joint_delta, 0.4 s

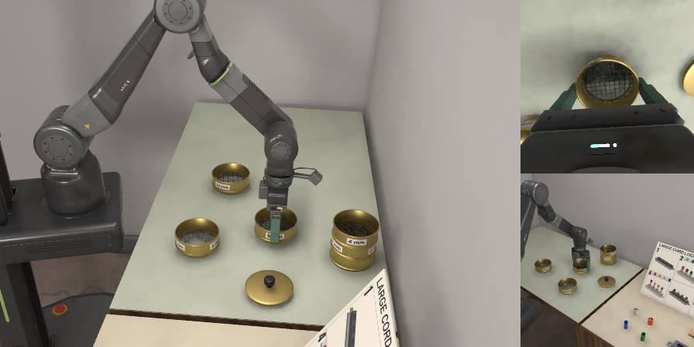R joints 13 48 86 0 45 5, 543 -176 33, 0 0 -100, -29 -96 0, 106. Torso joints 423. Base. Camera 245 -1250 878, 19 82 -53, 98 -21 3

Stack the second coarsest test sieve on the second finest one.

R500464497500539500490 B500500500
